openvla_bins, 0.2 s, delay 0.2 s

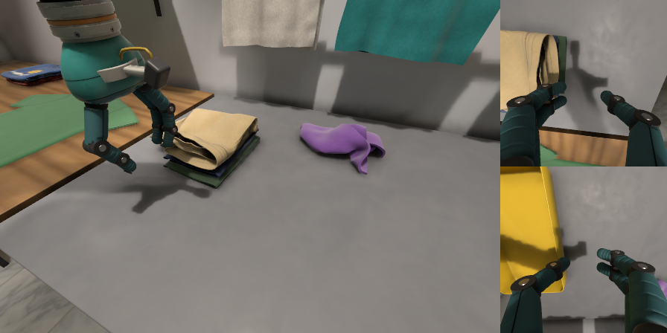R 342 19 113, 0 79 62, -91 -26 34, 39, tips 0 -29 146, 12 27 147, -12 27 147. L -157 -26 314, 3 73 68, -42 63 -66, 49, tips 0 34 146, 12 -33 147, -12 -33 147. Base. Head 25 38. Camera 1046, 0 -79 -62

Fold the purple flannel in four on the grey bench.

128 128 128 128 128 128 79 128 128 128 128 128 128 128 128 128 128 122 122 128 128 128 101 128 128 128 128 128 128 128 128 128 128 128 128 128 128
